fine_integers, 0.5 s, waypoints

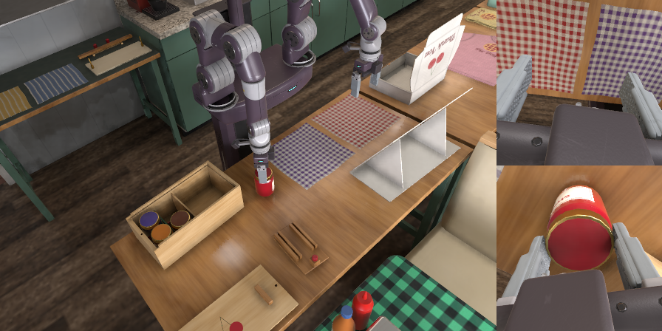R 266 -180 102, 0 0 -100, 77 -64 0, 67. L 328 264 282, 0 0 -100, 0 -100 0, 94. Base. Camera 1033 -702 1092, -60 36 -71, 60 79 -10
26637,-17955,10200,-28455,-13268,31,6725,32833,26364,28219,-31407,1,26,9400,0,0,0

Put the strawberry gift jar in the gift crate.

26032,-20293,21402,-28462,-13273,45,5799,32890,26367,28203,-31402,1,15,9400,4,3,0
